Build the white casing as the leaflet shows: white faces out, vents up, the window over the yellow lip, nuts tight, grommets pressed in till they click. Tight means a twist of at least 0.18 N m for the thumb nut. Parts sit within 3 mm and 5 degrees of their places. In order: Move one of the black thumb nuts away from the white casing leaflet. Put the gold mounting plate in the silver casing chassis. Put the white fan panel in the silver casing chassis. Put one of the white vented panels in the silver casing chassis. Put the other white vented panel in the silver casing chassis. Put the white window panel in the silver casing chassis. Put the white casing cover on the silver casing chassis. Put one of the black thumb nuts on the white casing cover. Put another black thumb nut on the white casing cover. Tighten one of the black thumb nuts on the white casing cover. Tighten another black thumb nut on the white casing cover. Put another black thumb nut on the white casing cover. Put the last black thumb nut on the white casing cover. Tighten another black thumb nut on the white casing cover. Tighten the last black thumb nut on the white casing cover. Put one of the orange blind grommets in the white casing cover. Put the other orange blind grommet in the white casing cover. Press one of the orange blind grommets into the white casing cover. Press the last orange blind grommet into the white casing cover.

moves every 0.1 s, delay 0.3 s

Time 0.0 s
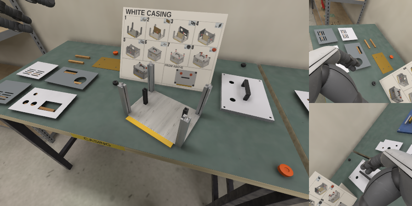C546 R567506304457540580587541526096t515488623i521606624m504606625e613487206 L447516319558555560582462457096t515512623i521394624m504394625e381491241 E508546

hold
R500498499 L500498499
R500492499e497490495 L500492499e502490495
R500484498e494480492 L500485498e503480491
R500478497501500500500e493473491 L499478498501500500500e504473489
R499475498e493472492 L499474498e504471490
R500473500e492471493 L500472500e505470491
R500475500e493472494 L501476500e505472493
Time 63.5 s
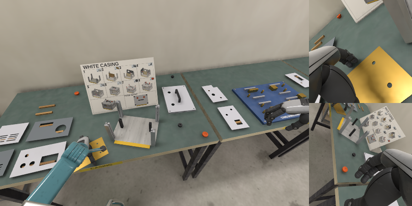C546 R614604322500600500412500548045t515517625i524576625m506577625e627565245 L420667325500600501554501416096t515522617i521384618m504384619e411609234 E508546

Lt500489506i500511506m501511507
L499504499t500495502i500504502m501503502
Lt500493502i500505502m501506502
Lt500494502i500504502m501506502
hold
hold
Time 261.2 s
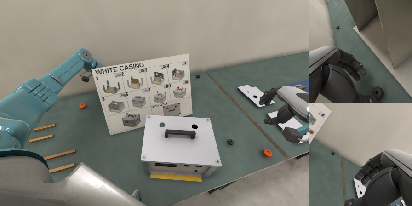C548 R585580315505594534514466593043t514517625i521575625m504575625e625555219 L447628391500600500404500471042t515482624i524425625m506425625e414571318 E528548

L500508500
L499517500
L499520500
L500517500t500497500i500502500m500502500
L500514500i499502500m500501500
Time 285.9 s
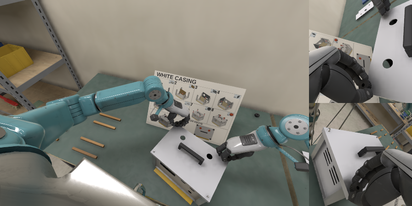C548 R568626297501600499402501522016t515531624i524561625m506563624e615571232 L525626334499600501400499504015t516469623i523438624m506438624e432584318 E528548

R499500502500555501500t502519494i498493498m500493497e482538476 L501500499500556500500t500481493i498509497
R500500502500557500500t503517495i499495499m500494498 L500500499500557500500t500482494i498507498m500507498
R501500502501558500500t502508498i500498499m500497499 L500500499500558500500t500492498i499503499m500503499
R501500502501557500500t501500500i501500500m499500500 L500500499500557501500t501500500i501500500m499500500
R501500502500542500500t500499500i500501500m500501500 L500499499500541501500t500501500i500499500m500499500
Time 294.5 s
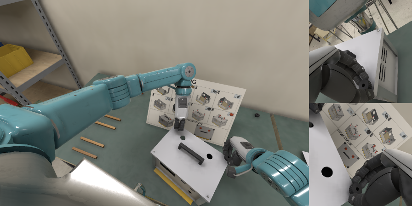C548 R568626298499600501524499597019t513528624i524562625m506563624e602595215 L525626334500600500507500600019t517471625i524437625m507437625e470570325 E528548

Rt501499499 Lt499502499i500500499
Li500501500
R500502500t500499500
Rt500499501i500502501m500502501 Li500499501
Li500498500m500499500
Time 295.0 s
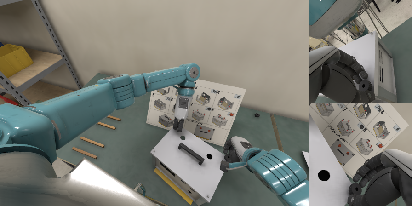C548 R568625298500600500531500595024t514526624i524565625m506566624e601596216 L525626334500600500514500599025t517474625i523435624m507433625e472569324 E528548

Rt501500501 Lt499500500i500497500
Ri500501500m500501500
R500500500500498500500 L500500500500498500500
R500500500500479500500 L501500500500480500500e481503504
R500500500500457500500 L501501500500458500500
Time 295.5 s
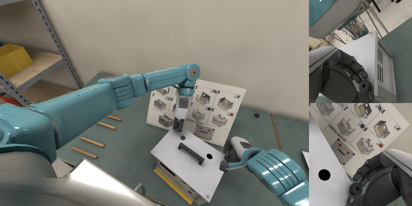C548 R568626298500600500531500595027t514525624i524567626m506567625e601596216 L525626334500600500514500599027t516475624i524433625m507432625e472569324 E528548

R500500499500446500500 L500500500500446500500
R500500499500444501500 L499500500500443499500
R500499500500444501500 L499500500500443499500
R501498501500445501500 L500500500499444499500e448511493
R501499501500445501500 L501500501500445499500
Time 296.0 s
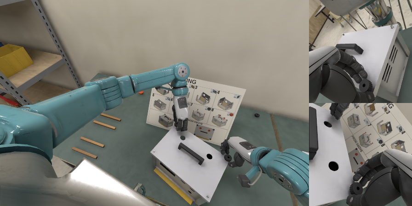C548 R568626298501600499481501598028t515525625i524568626m506568625e610588213 L525626334499600501465499594028t515475624i524432625m507432625e459573326 E528548

R500499500500445501500 L500500500500446499500e465513486
R500499500500445501500 L500499499500446499500e476520480
R500499500500446501500 L500499500500445499500
R500499500499445500500 L501500500500445499500
R500500500499444500500t500502500i500499500 L501500501501444499500t500501500i500498500
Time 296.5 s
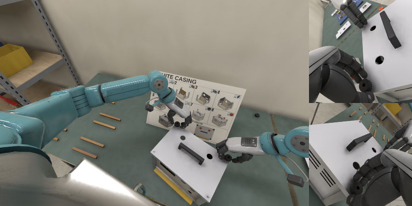C548 R568626297501600500407501537028t515525625i524568626m506568625e615578225 L525626334498600500402498521028t515475624i524432625m507432625e435580322 E528548

R500500500500443500500t500506500i500494500m500496501 L500500501501443500500t500496500i500503500m500505500
R500499499500443499500e476480541 L500499501501443500500
R500499499499457499500t500505500m500495500e484477531 L500499500501457500500m500505500
R500499500499479499500t500505498i499499499m500499498 L500500500501479500500t500502500i500503500m500503500
R499500500500508499500t500511497i499497499m500497498e506496498 L500500500501509501500i500503501
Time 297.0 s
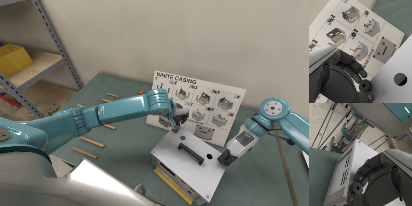C548 R568627297499600501419500441025t515527625i524566626m506567625e604573247 L525626335500600499430499428027t515475624i524432625m507433625e437593311 E528548

R499500500500536500500t498504499i500499500m500498500 L500500499500536501500
R499499500500552500500t499507499i500497500m500497500 L500500499500552501500t501490498i500502499m500504498
R499499500500557500500t501516496i499493498m499493498 L500500498500557500500t502475492i499508496m499511495
R499500500500556500500t502517495 L500500499500557499500t504463484i498515493m499517491
R500500501500555501500t502513496i499496498m500495497 L500500500499556499500t504463483i497516494m499519491
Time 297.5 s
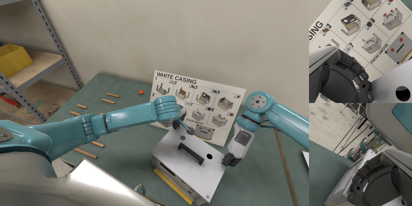C548 R568626297500600500429500430018t516529625i524562625m507564625e603568251 L525626335499600500442499418022t515475624i524437626m507438625e440595309 E528548

R500500501501554501500t502510497i499497499m500496498 L500499500499555499500
R500500501501554500500i499497499 L500499500499554499500t502466485
R499500501500554501500t501511497i499496499e509507463 L500499500499554500500t501471488i499512496m497516493
R499500501500554501500t501513496i499494498m500494498e496523465 L500500500500555500500t501475491i499509497m497514494
R500500501500555501500t501514496e487532471 L500500500500555500500t500481494i499506498m497511496
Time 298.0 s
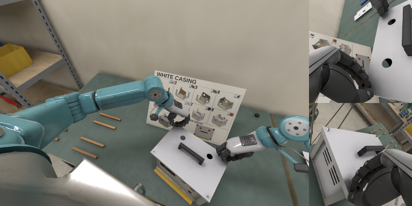C548 R568626297501600500403501523017t516530625i524562625m506563625e616572229 L525626334499600501400499506015t517469623i523439624m509438625e433581320 E528548

R500500501500556500500 L500500499500556500500t499484495i499505498m499509496
R500500501501557500500t501508498i499497499m500496499 L500500500500557500500t499490497i500503499m500506498
R501500501501558500500t501501500i500499500m500499500 L501500500500557500500t500498500i500501500m501501500
R501499501501550500500t500499500i500501500m500501500 L500499499500549501500t500501500i500499500m501499500
R501499501500528499500t500499500i500502500m500502500 L500499499501528501500i500499500m500499500e527487497
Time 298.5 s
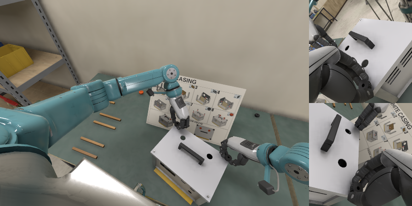C548 R568626297500600499466501594017t516530624i524561625m507563625e614583214 L525626334500600500451500587016t517470624i523439624m506438625e454575326 E528548

R500500500499509499500t500499500i500503500m500502500 L500500500501509501500t499501499i500498500m500498499
Rt501499500i500503500m500503500 Lt499501499i500497500m500497500
Rt500498499i500503500 Lt499502499i500497500m500496500
Li500499500
R500501500499484500500i500502500 L500501500500484500500
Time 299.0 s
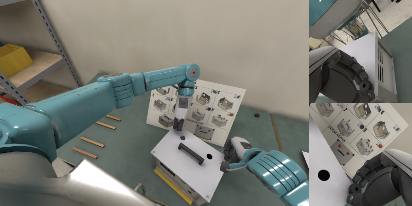C548 R568626298500600501531499595022t516527625i524563625m507565625e603594216 L525626334500600500514500599021t517473624i524437625m507437625e472568325 E528548

R500501500499461500500i500502500m500501500 L500501500500461500500t499501501i500499500m500499500
R500500500500447500500 L499501500500447500500t499500501
R500500499500443501500 L500500500500443500500i500498501e441516502
R500499499500444501500e523466510 L500499500500444500500m499499500
R500499500501446501500e519464521 L500499500499446499500i500499500
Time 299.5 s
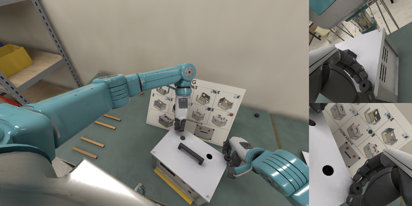C548 R568627298500600499506501600027t516525624i524567625m507567625e608590214 L525626334500600500489500599026t516475623i524435625m507433625e466571326 E528548

R501499501501447501500 L500500501500447499500i500499500
R502500501500447501500 L500501500500446499500e462512487
R500499500499446501500t499500500 L501499499500446499500e474525478
R500499500499444500500 L500499499500445499500t499500500e486533473
R500499500500443500500 L500500501500443499500
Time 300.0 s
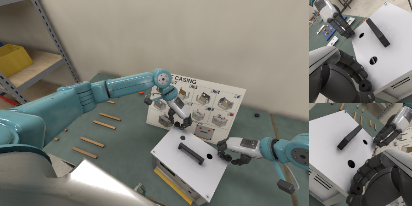C548 R568626297501600500419501559028t516525624i524568625m507568625e618573221 L525626334498600500410498544028t516475624i524432625m506432625e439576324 E528548

R500499500500442500500 L501500502501442499500
R500500499499442500500t500504500i500496500m500495500 L501500501501442500500t500495500i500505500m500505500
R500500499499443499500e470487542 L500500500501443500500
R500499500499454499500i500496500m500495500 L500499500501453500500i500505500m500505500
R500499500499475499500i500499500m500499500 L500499500501474500500t501497499i500501499m500501499
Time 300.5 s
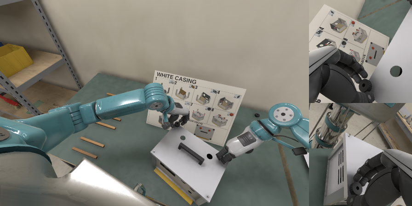C548 R568626297500600501407500463028t515525624i524568625m507568625e609571243 L525626334500600499415499448028t515475624i524432625m506432625e434590313 E528548

R500500500500502499500t501516496i499494498m499494497 L500500500501503501500t502485496i499506498m500505498
R500501500500531499500t503530489i498487496m499487494 L500501500501532501500t503474490i498511496m500510495
R500501500500550499500i498488496 L500500500500550501500t504466485i498515494m499514493
R500500499500556500500t504529488i498488496e530508460 L501500500500556500500t503468486
R500500499500557501500t505532487i498485495m499486494 L501500500500557500500t503468486i498516494m500514494
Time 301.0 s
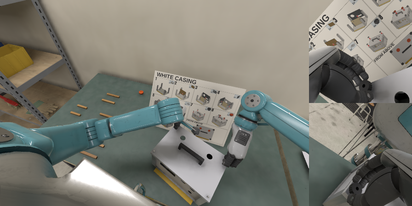C548 R568626297500600500443500418019t515528624i524563625m507562625e600568255 L525626335501600500458500409019t515471624i524437625m506437624e444598306 E528548

R500500499500556501500t504531487 L501499500500556500500t502470487i497514495
R500500500500555501500t504526490i498487496m499488495 L501499500499555500500t502472489i497512496m500512495
R500500500500555501500t504523492i498490497m500490496 L501500500499555499500t502475491i497511497m499511496
R499501500500555501500t503517495i498492498m500493498 L501500500499555499500t501479493i498509497m500508497
R499501500500554501500t502514496i499493498m500494498e501518465 L501500500499555499500t500481494i499509497
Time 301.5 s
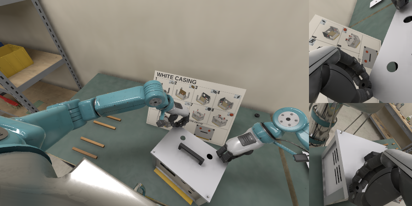C548 R568626298501600500400501499016t514531624i524562625m506561624e614572235 L525626334499600501402499482015t516469624i524439624m506438624e432585317 E528548

R499501500501554500500t502512496i499495498m500495498e487535468 L501500499500556500500t499484495i499508498m501506498
R500501500501556500500t502511497m500496498 L500500499500557500500t499486495i499506498m500505498
R500501500500558500500t502507498i499497499m500497499 L500500499500558500500t500490497i499504499m500504499
R500501500500558500500t501502500i500499500m500499500 L500500499500558500500t500497499i500501499m500502499
R500500500501553500500t500499500i500500501m499500500 L500500499500553501500t501500500i500499500m500500499
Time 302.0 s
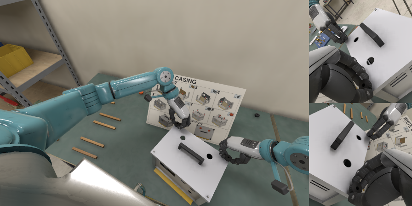C548 R568626298500600499444501583017t514530624i524562625m506561625e616579216 L525626334500600500431500572016t516470624i524439625m506438624e447577325 E528548

R500500500501533500500t500499500i500501500m500501500 L500499499500533501500t500501500i500499500m500499500
Rt500499500i500502500m500502500 L500499500t500501500i500498500m500498500
R500500500500502499500t501498500i500503500m500502500 Lt500502500i500497500m500497500
Rt501497500i500504500m500504500 Lt500503500i500497500m500496500
Rm500503500 Lm500498500
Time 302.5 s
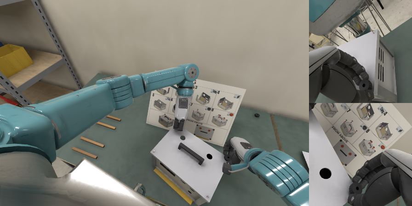C548 R568626298499600500529500596021t514527624i524563625m506562625e603594216 L525626334500600500512500599019t516472624i524437625m506437624e472569324 E528548

R500501500500490500500t500499500m500503500 L500500500500490500500t499502500i500498500m500499500e491500504
R499501500499468500500i500501500 L500501500500468500500t499500500m500499500
R499500500499450500500t500501500 L500501500500451500500i500498500
R500499500500444500500m500501500 L500500500499444500500m500499501
R501499500501444501500 L500500500499443499500
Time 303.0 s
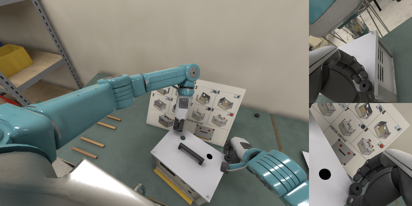C548 R568626298500600500526500597028t515524624i524567625m506567625e604594215 L525626334500600500509500600026t516475624i524434625m506433624e471569325 E528548

R501499500501445501500 L500500500500444499500e445512494
R501499501500445501500e504486524 L500500500500445499500
R500499501500445501500 L500500500500445499500
R499499500500445501500 L500500500500446499500e470518483
R499499500500445500500 L501499500500446499500
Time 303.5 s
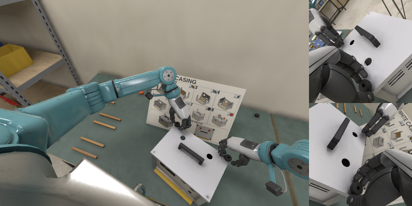C548 R568627297501600500436501577028t515525624i524568625m506568625e616579216 L525626334499600501424499564027t515475624i524432625m506432625e445577325 E528548

R500500499499445500500 L501500500500445499500
R500500500499445500500 L500499500500444499500e506526478
R500500500499444500500t501503500i500497500m500497500 L500500501501444499500t500497500i500502500m500503500
R500499500500443499500t501505500i500496500m500495500 L500500501501443500500t500496500i500503500m500505500
R500500499500447499500i500496500e478481536 L500500500501447500500t500496501m500505500
